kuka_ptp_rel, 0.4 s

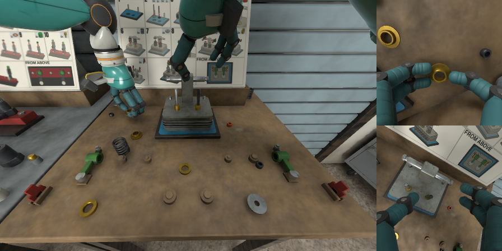R joints 63 24 -45 114 28 -111 127, 482 -30 175, 58 0 -81, 44 -84 31, 64, tips 0 -41 145, 12 40 147, -12 40 147. L joints 73 44 -70 77 78 -81 -77, 529 185 23, 0 0 -100, 56 83 1, 24, tips 0 22 129, 12 -19 131, -12 -19 131. Torso joints 485. Base. Head 0 40. Camera 193 0 251, 77 0 -64, 0 -100 0

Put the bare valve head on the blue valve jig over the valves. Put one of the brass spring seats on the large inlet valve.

R: PTP_REL {A1 9.67, A2 11.22, A3 -10.27, A4 1.59, A5 16.88, A6 8.06, A7 -16.08}
R: GRIP(64.2)
L: PTP_REL {A1 -0.01, A2 0.04, A3 0.01, A4 0.08, A5 -0.01, A6 -0.01, A7 0.04}
L: GRIP(9.1)
